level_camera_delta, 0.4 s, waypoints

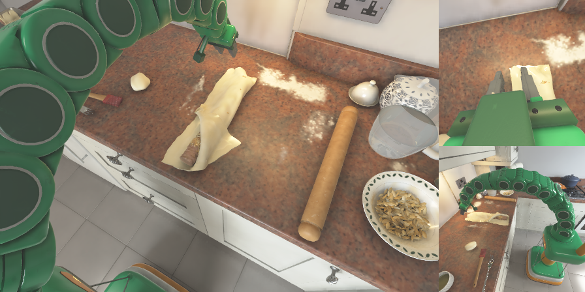R 14 471 666, 27 85 46, 89 -3 -46, 35. Camera 1481, -2 84 53, 100 3 0

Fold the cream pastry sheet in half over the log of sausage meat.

R503483372492446509500
